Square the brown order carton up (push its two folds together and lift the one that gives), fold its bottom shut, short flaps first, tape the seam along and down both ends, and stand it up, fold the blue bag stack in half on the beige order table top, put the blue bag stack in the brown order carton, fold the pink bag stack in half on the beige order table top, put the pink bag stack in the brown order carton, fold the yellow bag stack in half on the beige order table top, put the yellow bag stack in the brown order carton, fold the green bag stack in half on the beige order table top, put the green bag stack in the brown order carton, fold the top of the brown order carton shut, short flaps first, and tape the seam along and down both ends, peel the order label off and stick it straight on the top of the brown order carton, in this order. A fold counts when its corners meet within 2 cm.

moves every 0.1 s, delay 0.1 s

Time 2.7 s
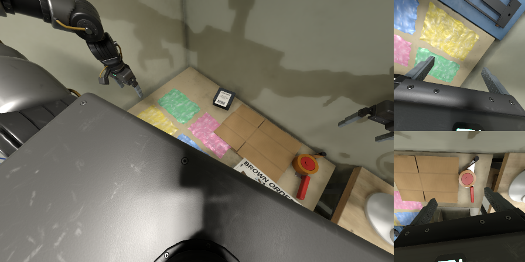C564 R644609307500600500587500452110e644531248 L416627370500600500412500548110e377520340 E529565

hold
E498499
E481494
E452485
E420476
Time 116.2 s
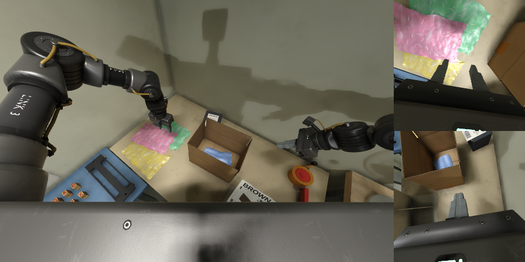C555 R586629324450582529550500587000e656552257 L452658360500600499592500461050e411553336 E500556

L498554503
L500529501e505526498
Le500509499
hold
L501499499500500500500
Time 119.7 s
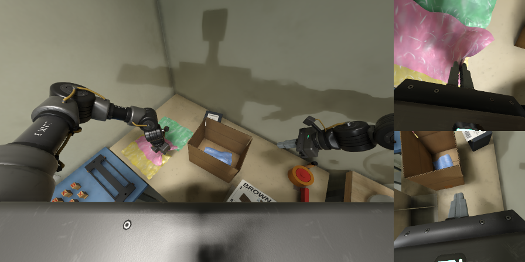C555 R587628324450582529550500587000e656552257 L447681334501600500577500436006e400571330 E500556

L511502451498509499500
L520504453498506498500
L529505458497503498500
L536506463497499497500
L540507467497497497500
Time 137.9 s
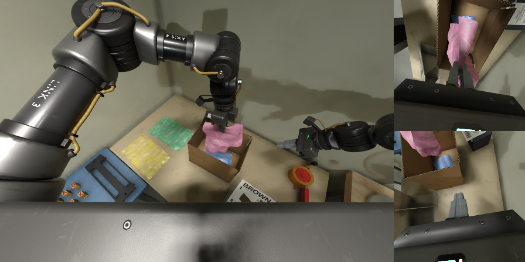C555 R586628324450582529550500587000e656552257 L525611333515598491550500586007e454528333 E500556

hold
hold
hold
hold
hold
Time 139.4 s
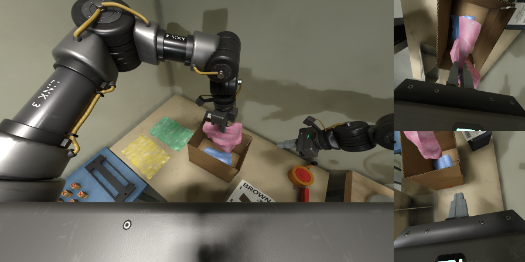C555 R586628325450582529550500587000e656552257 L525611333515598491550500586007e454528333 E500556

hold
hold
hold
hold
hold
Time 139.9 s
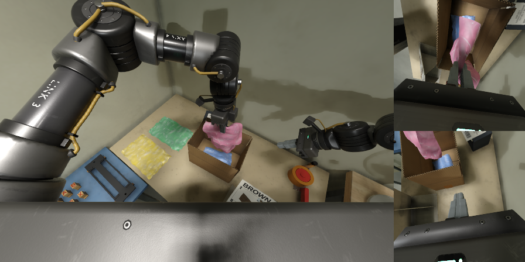C555 R586628325450582529550500587000e656552257 L525611333515598491550500586007e454528333 E500556

hold
hold
hold
hold
hold
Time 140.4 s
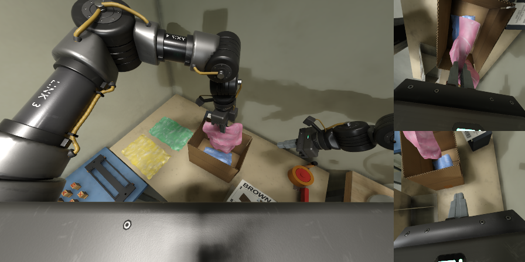C555 R586628325450582529550500587000e656552257 L525611333515598491550500586007e454528333 E500556

hold
hold
hold
hold
hold
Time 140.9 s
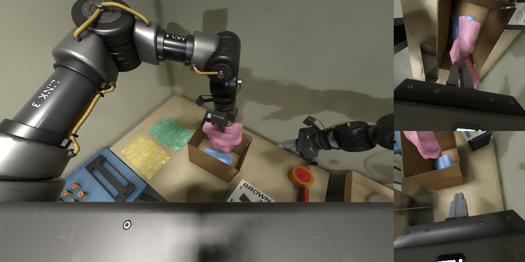C555 R586628325450582529550500587000e656552257 L525611333515598491550500586007e454528333 E500556

hold
hold
hold
L495478496501505501500
L488457492501511501500
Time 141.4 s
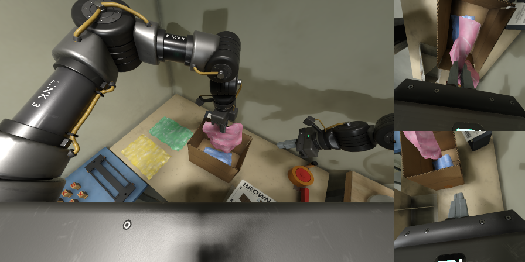C555 R586628324450582529550500587000e656552256 L524609332515599491552500585007e454526333 E500556

L478453487502518500500e480460492
L467466484502524500500
L460482484503527501500
L457493485503529501500
L456501486503529501500
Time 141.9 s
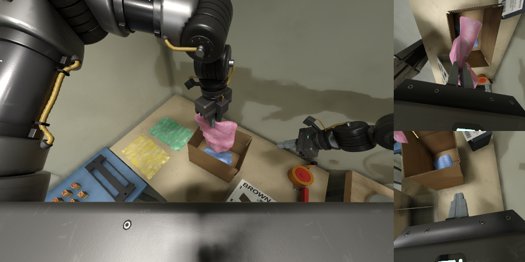C555 R587628325450582529550500587000e656552257 L508594325510599491582497557007e441511330 E500556

L457504486503529501500
L457508486503530501500
L457513486503529501500
L457522487502529501500e474506501
L458530488502528501500
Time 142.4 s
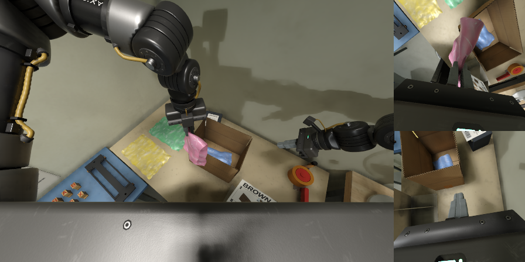C555 R586628325450582529550500587000e656552257 L486600318505600493600496509007e424511331 E500556

L463539491503525501500
L467545492503523501500
L471549493502521501500
L472550494502520501500
L473551494502519501500
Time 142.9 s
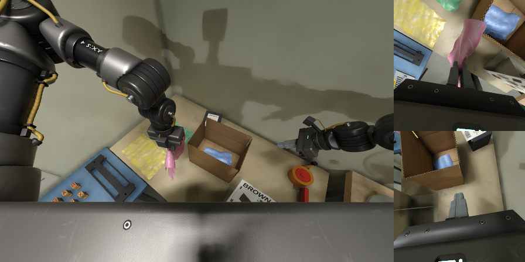C555 R586628324450582529550500587000e656552257 L469623314501600496595497469007e416528335 E500556

L473551494503519501500e486544506
L473550494503518500500e486544501
Re501500501 L476550494502517500500e485545499
L490546492501511500500
L505541490501505500500
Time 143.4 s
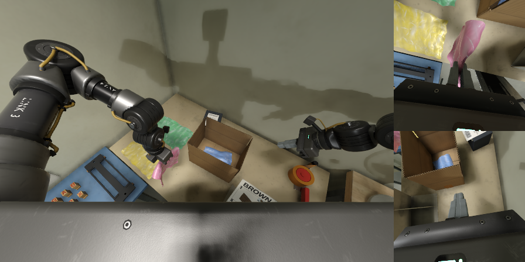C555 R587628325450582529550500587000e657552257 L458648311500600499582499443007e410551336 E500556

L515540488
L519538488
L521536486
L522534483
L523532482
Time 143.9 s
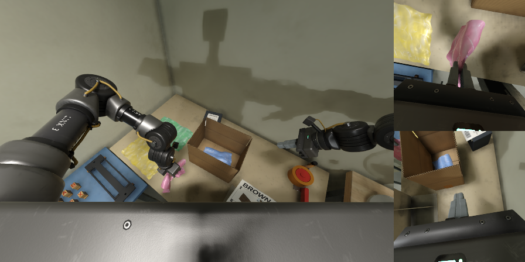C555 R586628324450582529550500587000e656552257 L467668304500600500581500442007e422572335 E500556

L524533482
L523531483e530529491
L522529484
L519526486
L516524488
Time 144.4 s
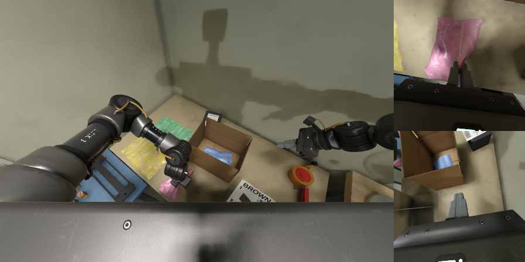C555 R586628325450582529550500587000e656552257 L479684296500600500581500442007e436587330 E500556

L514523489
L512521491500500500540
L508513494500500500540
L503504498501500500540
L501500500501500500540
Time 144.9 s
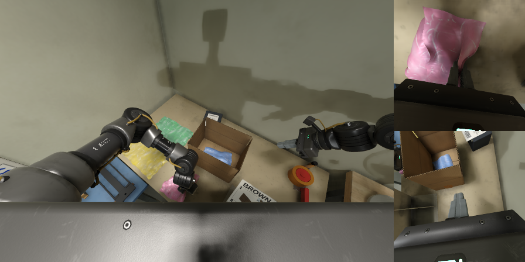C555 R586628325450582529550500587000e656552257 L484692292500600500581500442022e441594326 E500556

L500500500500500500540
L499500500500500500536
hold
hold
L500497500500500500478
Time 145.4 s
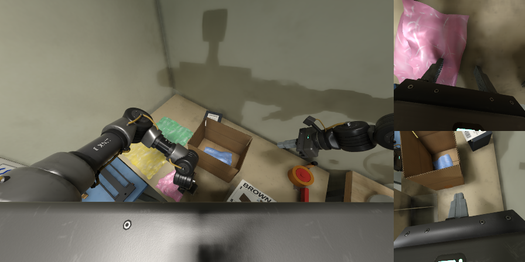C555 R587628325450582529550500587000e656552257 L484692292500600500581500442072e441594326 E500556

L499482501
L495466504
L484464511
L473472519
L466478524499500500500
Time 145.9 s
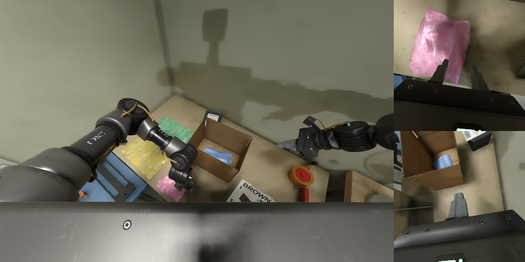C555 R586628325450582529550500587000e656552257 L478679296500600501581501442050e435584332 E500556

L466481524e458472509
L478488516
hold
hold
hold
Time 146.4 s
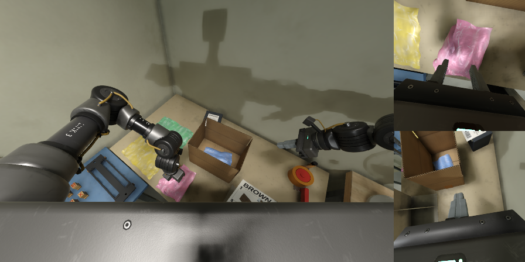C555 R587628324450582529550500587000e656552257 L469674302500600500581500442050e424577334 E500556

L500500500
hold
L498500500
L498500500
hold
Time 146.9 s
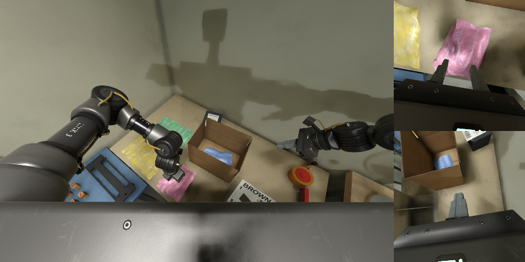C555 R587628324450582529550500587000e656552257 L469674302500600500581500442050e424577334 E500556

hold
hold
hold
L488513494
L479527490501499500500
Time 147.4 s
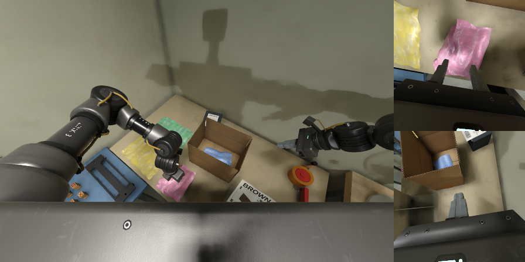C555 R586628324450582529550500587000e656552257 L468676302500600500581500442050e422578333 E500556

L480539490
L489541495
L496533498
L500520500e493517491
L501508500
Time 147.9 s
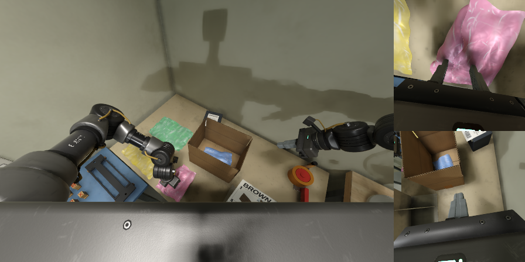C555 R587628324450582529550500587000e656552257 L463692299500600500582500442050e416592326 E500556

L500503500500499500500
hold
L499501500500500500490
L499501500500500500490
L499501500500500500490
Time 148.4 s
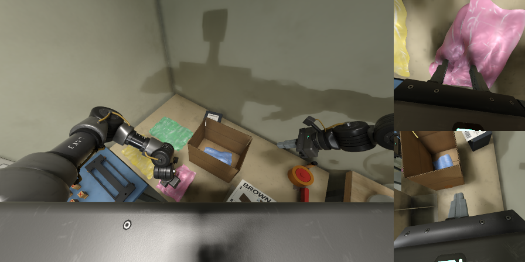C555 R587628325450582529550500587000e656552257 L462693299500600500582500443045e415592326 E500556

L500500499500500500490
L500500499500500500490
L499501500500500500490
L499501500500500500490
L499501500500500500490
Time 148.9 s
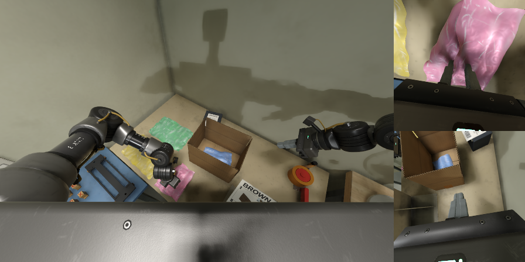C555 R586628325450582529550500587000e656552257 L462693299500600500582500443020e414592326 E500556

L500500500500500501490
L500500500500500501492
L500501500500500500495
hold
hold
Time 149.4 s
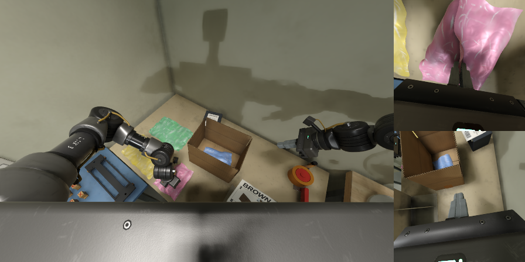C555 R586628325450582529550500587000e656552257 L462693299500600500582500443004e414592326 E500556

hold
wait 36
L500498500
L502487499
L504473498
L504463499
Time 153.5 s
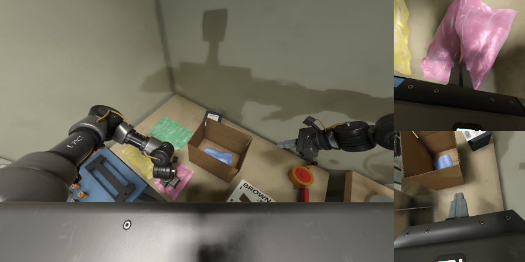C555 R587628324450582529550500587000e656552257 L463688299500600500582500443004e416589327 E500556

L503458502
L501454505
L501451508
L500450510e507453514
L499449510
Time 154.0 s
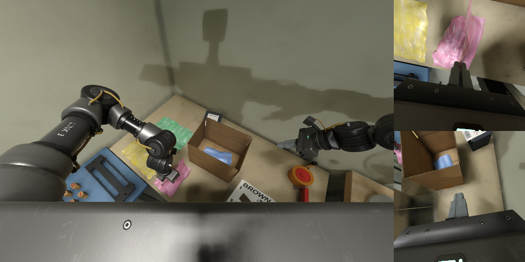C555 R587628325450582529550500587000e656552257 L464664302501600500582500443004e419571335 E500556

L496450511
L494451514e494442504
L491453517e491437501
L488454518500501500500e483441495
L485456519
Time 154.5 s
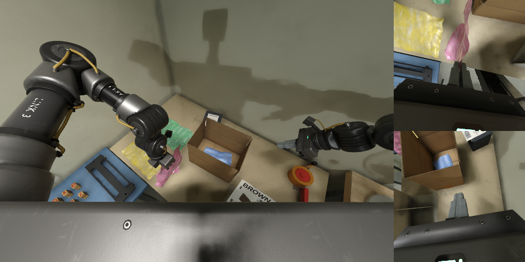C555 R586629325450582529550500587000e656552257 L460640309500600501582500443004e414542336 E500556

L481457521500501500500
L474463523
L467472523
L460483523
L456492522
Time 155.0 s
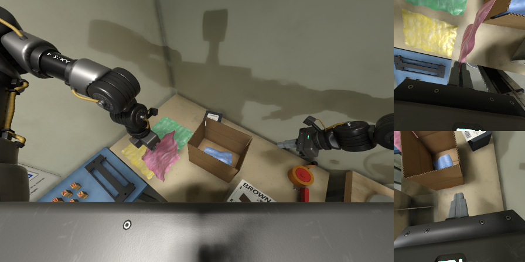C555 R586628325450582529550500587000e656552257 L446622320500600501581500442004e392526326 E500556

L453499521e453500473
L456500520
L472500512
L489500505
L499499501500501501500
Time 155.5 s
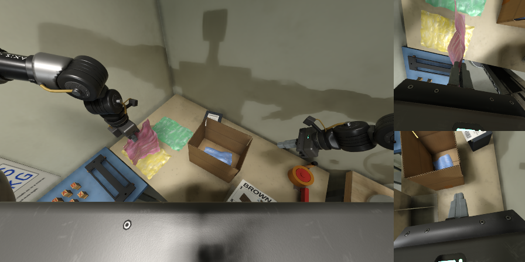C555 R587628325450582529550500587000e657552257 L429622328501600500581500442004e376527316 E500556

hold
hold
hold
hold
L500500499
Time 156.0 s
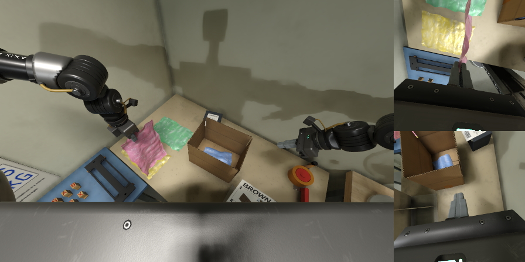C555 R587628325450582529550500587000e656552257 L429622328500600500581500441004e376527316 E500556

hold
hold
L501500500
hold
hold
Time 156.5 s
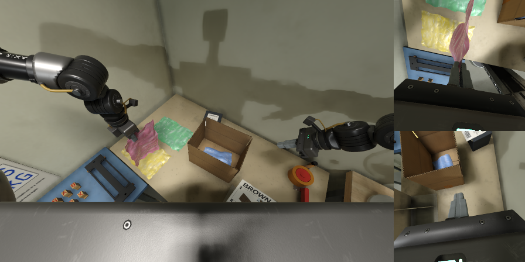C555 R586628325450582529550500587000e656552257 L429622328500600500581500441004e376527317 E500556

hold
hold
hold
hold
hold
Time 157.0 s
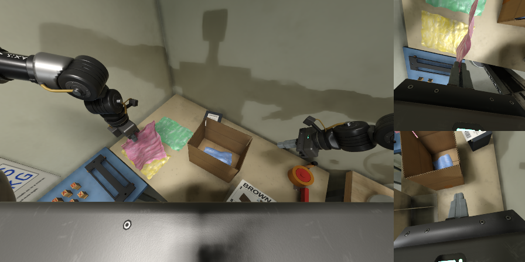C555 R586628325450582529550500587000e656552257 L429622328500600500581500441004e376527317 E500556

hold
hold
hold
hold
hold
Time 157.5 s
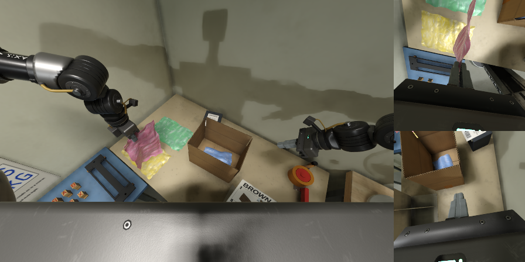C555 R587628325450582529550500587000e656552257 L429622328500600500581500441004e376527317 E500556

hold
hold
hold
hold
hold
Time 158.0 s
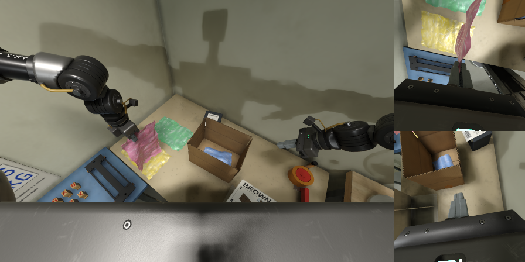C555 R587628325450582529550500587000e656552257 L429622328500600500581500441004e376527317 E500556

hold
hold
hold
hold
hold
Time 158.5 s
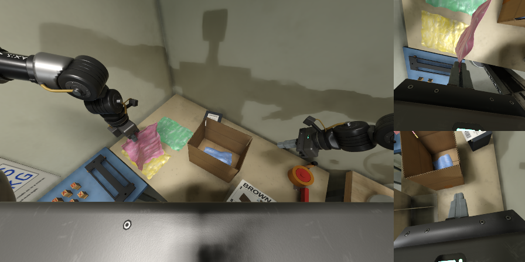C555 R587628325450582529550500587000e656552257 L429622328500600500581500441004e376527317 E500556

hold
hold
hold
hold
hold
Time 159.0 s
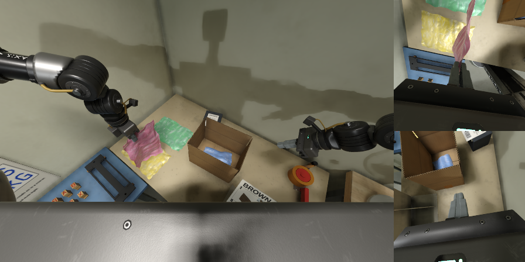C555 R587628325450582529550500587000e656552257 L429622328500600500581500441004e376527317 E500556

hold
hold
hold
hold
hold
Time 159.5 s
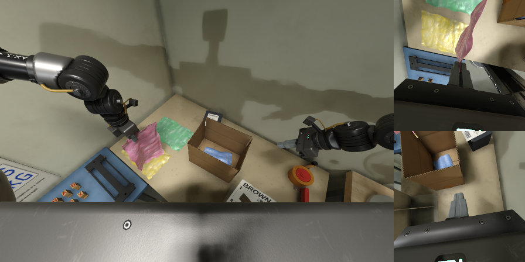C555 R587628325450582529550500587000e656552257 L429622328500600500581500441004e376527317 E500556

hold
hold
L513509490
L527520480
L534525474
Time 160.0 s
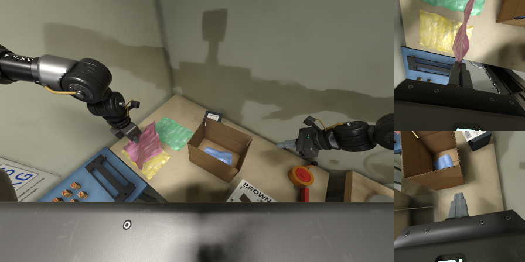C555 R587628325450582529550500587000e657552257 L435626324500600500581500441004e381530321 E500556

L535525475
L534526475
L532527475500500499500
L530529475499500498500e542529518
Re500500500 L529530476e541531515
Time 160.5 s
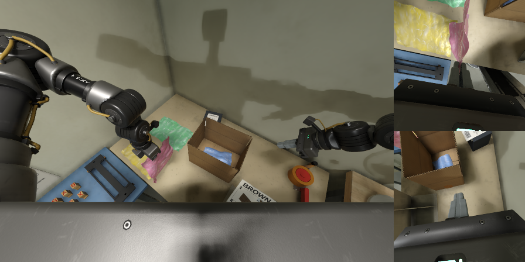C555 R586628325450582529550500587000e656552257 L451639311501600500581499441004e402543333 E500556

L529532477499500498500e541533511
L529532477e539537509
L529532477499500498500e537538504
L529532476499500498500e536539501
L528532476499500498500
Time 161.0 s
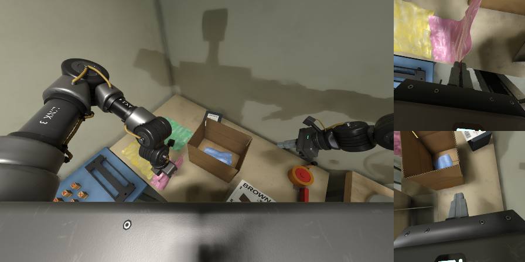C555 R586628324450582529550500587000e656552257 L467657299503600498581496441004e422562337 E500556

L528531476
L528531477499500498500
L529531477499500498500
L527528479499500498500
L524525481499500498500
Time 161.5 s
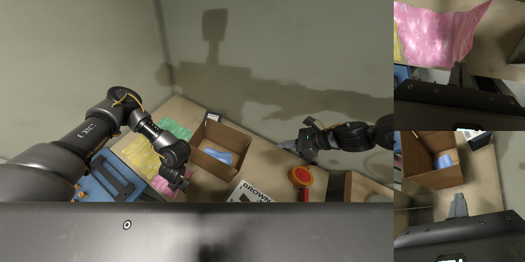C555 R586628324450582529550500587000e656552257 L481673288506600496581493442004e438581332 E500556

L522524482
L522523482499500498500
L523523482499500498500
L523523482499500498500
L523523483499500498500
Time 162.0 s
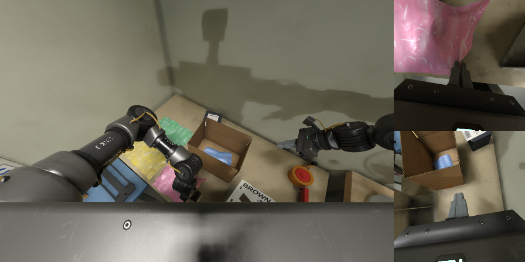C555 R586628324450582529550500587000e656552257 L493685279508599494581490442004e448594325 E500556

L522521484499500498540e508529481
L513514489500500499540e502522486
L504505495500500499540e499511493
L500500500500500499540
L500500500500500500531
